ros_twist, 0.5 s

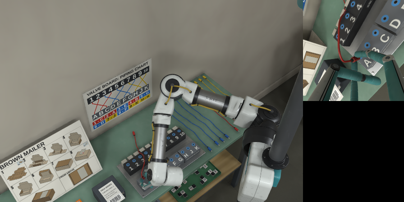R 491 -22 95, 56 -27 -78, -65 44 -62, 39, tips 0 53 154, 14 1 200, -7 7 200. Base. Camera 152 752 1565, 23 -63 -74, -95 -32 -2

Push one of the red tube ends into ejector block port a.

twist: {linear: {x: 0.005, y: -0.002, z: -0.005}, angular: {x: 0.00, y: 0.00, z: 0.00}}
gripper: {position: 0.023}
thumb: {thumb_x: 0.000, thumb_y: 0.000, thumb_z: 0.000}
index: {index_x: 0.000, index_y: 0.000, index_z: 0.000}
middle: {middle_x: 0.000, middle_y: 0.000, middle_z: 0.000}
cmd_vel: {linear: {x: 0.000, y: 0.000}, angular: {z: 0.000}}
